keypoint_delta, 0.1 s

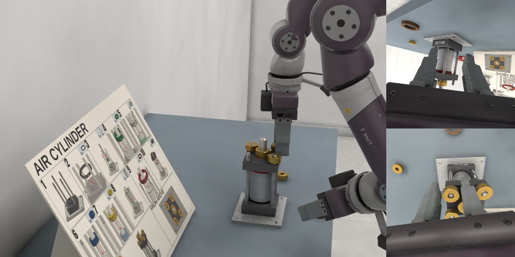R 185 491 1220, 1 100 0, -8 0 -100, 34. L 232 553 1061, -43 58 69, -85 0 -53, 42. Base. Camera 633, 0 35 94, 100 -1 0

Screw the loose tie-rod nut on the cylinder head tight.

R499500505474500495527500504 L500500501500500499500500499 B500500500
